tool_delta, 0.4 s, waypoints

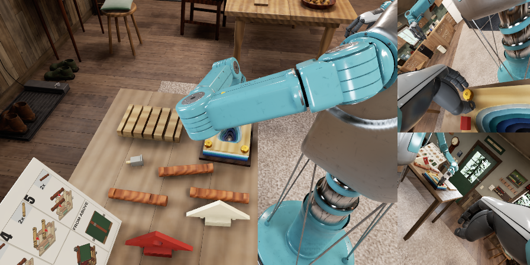R 628 545 1051, -34 94 -4, -93 -34 -11, 12, tips 16 33 125, 21 60 126, 4 60 125. L 186 678 760, -1 100 0, -91 -1 -42, 37, tips 15 -20 124, 24 -72 125, 6 -72 125. Base. Camera 748, 0 72 69, 100 -1 0

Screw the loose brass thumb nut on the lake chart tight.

R500500500500500500499t500500500i500500500m500500500 L501498500501500402499t500499500i500501500m500500500
